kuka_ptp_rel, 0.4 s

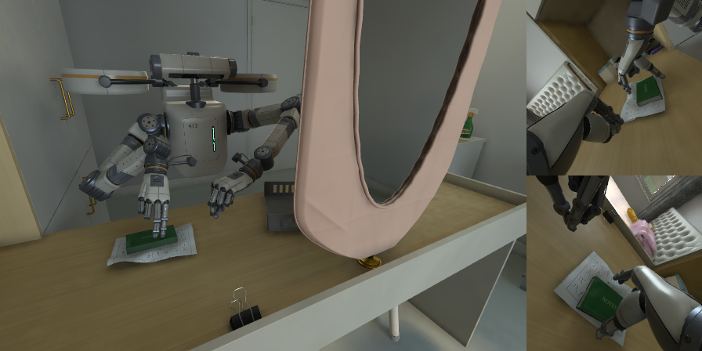R joints 32 45 -29 134 25 -108 40, 415 -214 53, 5 -22 -97, 100 -3 6, 96, tips 15 -9 124, 24 102 126, 6 102 126, -10 40 66, -21 39 60. L joints 109 28 -128 97 22 12 78, 470 -62 78, 12 -41 -90, -29 86 -43, 0, tips 15 -43 123, 24 -49 125, 5 -50 125, -10 -41 61, -21 -40 55. Torso joints 423. Camera 1089 -229 438, -83 43 -36, 45 89 2

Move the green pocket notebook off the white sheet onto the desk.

R: PTP_REL {A1 -4.98, A2 0.94, A3 -1.64, A4 -1.10, A5 -3.96, A6 5.45, A7 1.11}
R: GRIP(96.0)
